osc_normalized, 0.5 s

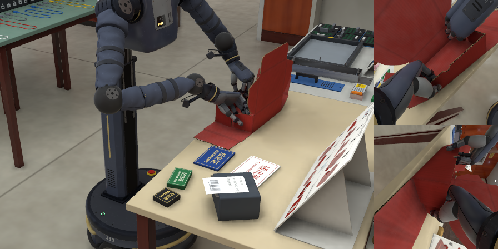R 502 -86 834, 75 -8 -66, 9 100 -3, 0, tips 14 35 125, 23 48 125, 4 50 124, -13 49 121, -28 49 109. L 416 87 844, 0 0 -100, -97 25 0, 0, tips 15 -37 124, 20 -51 126, 4 -50 124, -12 -48 122, -28 -49 110. Base. Camera 1098 -1535 1624, -44 77 -46, 87 50 1

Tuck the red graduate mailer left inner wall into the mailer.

[0.000, 0.000, 0.000, 0.000, 0.000, 0.000, 1.00, 0.015, 0.010, -0.005, 0.001, 0.015, 0.003, 0.000, 0.000, 0.000, 0.009, 0.000, 0.002, 0.000, 0.000, 0.000, -0.012, 0.079, 0.344, -0.043, -0.079, -0.128, 0.40, 0.002, 0.124, 0.003, 0.000, -0.124, 0.009, -0.001, -0.106, 0.007, -0.001, -0.171, 0.008, -0.001, -0.155, 0.000, 0.000, 0.000, 0.000]
